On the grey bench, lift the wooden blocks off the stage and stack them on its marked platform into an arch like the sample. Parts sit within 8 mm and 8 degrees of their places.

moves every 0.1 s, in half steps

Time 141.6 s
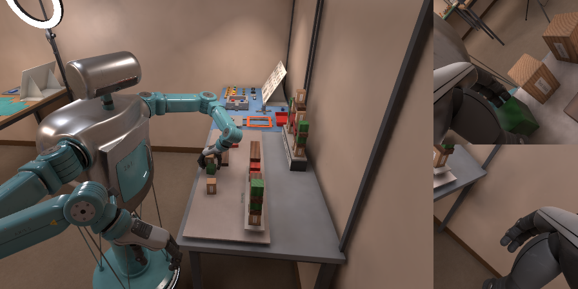C531 R462632339500600500600500492053t515513624i521581625m504581625e369599322 L490673491500600501596501472053t515488625i521419625m504419625e486612543

Lt500488500i500512500m500512500
L500500500500498500500t500496500i500504500m500504500
Lt500495499i500503499m500501499
Lt501490498i500505499m500502499
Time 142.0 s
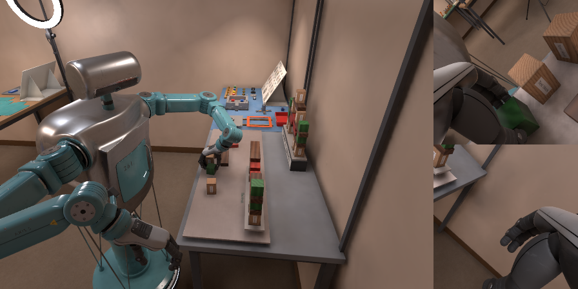C531 R462632339500600500600500492053t515513624i521581625m504581625e369599322 L490673491500600500596500473038t515480625i521427625m504427625e486612543

Lt501484496i500509498m500505498
Lt501486497
L502498500t501486497i499511498m501506499
L504486501500496498500
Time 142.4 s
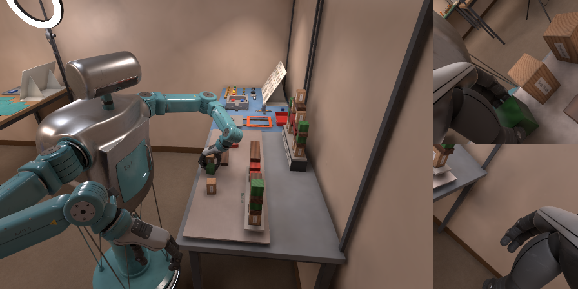C531 R462632339500600500600500492053t515513624i521581625m504581625e369599322 L490673491500600501596501473035t515478624i521428625m504427625e486612543

L509470497498490498500
L521450495498478500500i500510498e501472506
L533434493500468500500
L544428492500458500500
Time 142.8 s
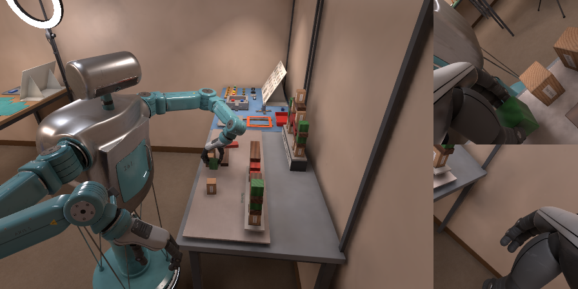C531 R462632339500600500600500492053t515513624i521581625m504581625e369599322 L494663490501600500599499488035t515478624i521428625m504428625e486607544

L548428493500452500500
L550430491500450500500
L552432490500448500500
L552436490500448500500
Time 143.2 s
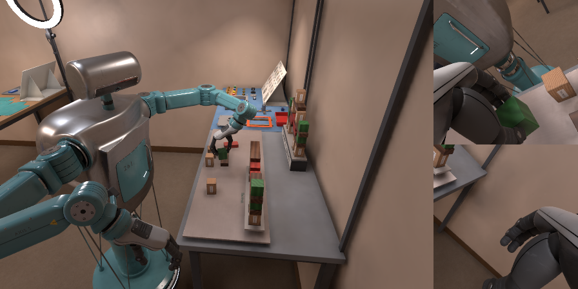C531 R462632339500600500600500492053t515513624i521581625m504581625e369599322 L503650489500600500598500519035t515478624i521428625m505428625e486602544

L554438492500448500500e503470496
L554440490500448500500e501468496
L554442490500446500500
L554446490500446500500
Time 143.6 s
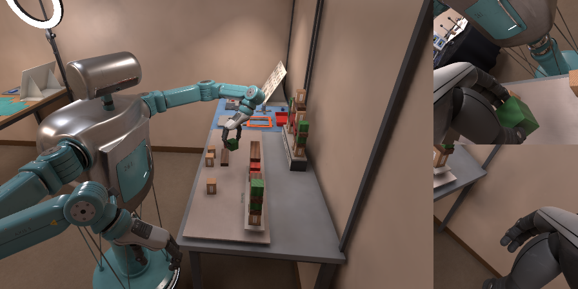C531 R462632339500600500600500492053t515513624i521581625m504581625e369599322 L514637486500600500584500555035t515478624i521428625m505428625e486596543

L554448490500446498500
L556450490500446498500
L556454490500444500500
L556462488500442500500e499478494
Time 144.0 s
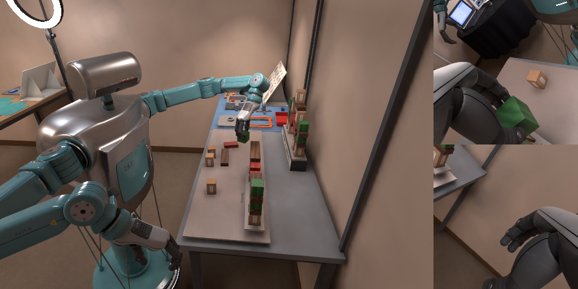C531 R462632339500600500600500492053t515513624i521581625m504581625e369599322 L528625484499600500551500586035t515478624i521428625m505428625e487592541

L556470488500444498500e499476494
L550486491500452498500
L539502494500460498500
L525518496500474500500
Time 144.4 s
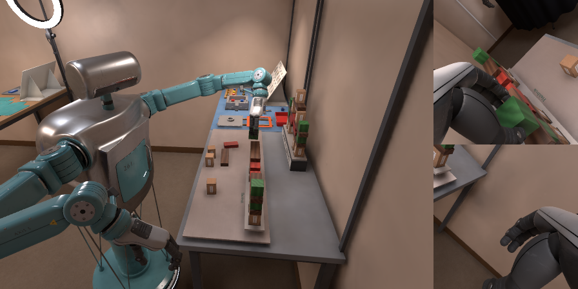C531 R462631339500600500600500492053t515513624i521581625m504581625e369599322 L537621482500600501520500598035t515478624i521428625m505428625e487589540

L512524500500488500500
L504516501
hold
L500500500500500498500
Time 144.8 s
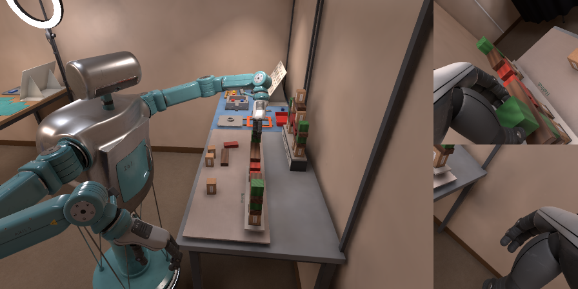C531 R462632339500600500600500492053t515513624i521581625m504581625e369599322 L540625482499600501512500599035t515478624i521428625m505428625e487590540

hold
hold
L498502500498500500500
L498506500
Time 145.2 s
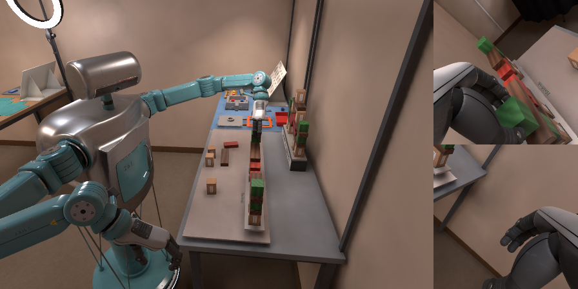C531 R462632339500600500600500492053t515513624i521581625m504581625e369599322 L540625482500600500511500599035t515478624i521428625m505428625e487591541

L498514500498500500500
L498520498
L498522500
L500518500
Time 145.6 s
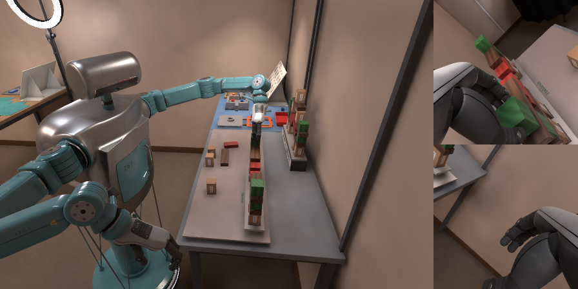C531 R462632339500600500600500492053t515513624i521581625m504581625e369599322 L539628482500600499511501599035t515478624i521428625m505428625e486593542

L500512500
L500508500
hold
hold
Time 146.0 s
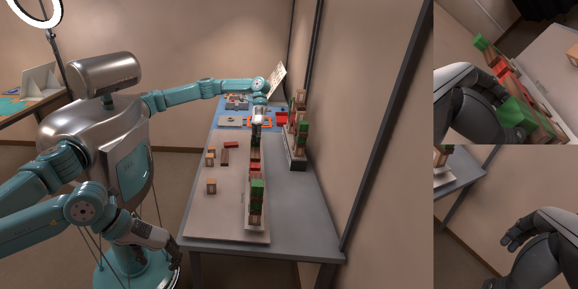C531 R462632339500600500600500492053t515513624i521581625m504581625e369599322 L539630482500600499511501599035t515478624i521428625m505428625e486594543

Lt501489498i500507499m500505499
Lt500496500i500502500m500502500
L500500500t500501500i500499500m500499500
L500498500t500501500i500499500m500498500
L500496500t500501500i500498500m500498500
L500492500t500502500i500498500m500497500
L500480500t500506500i500494500m500495500
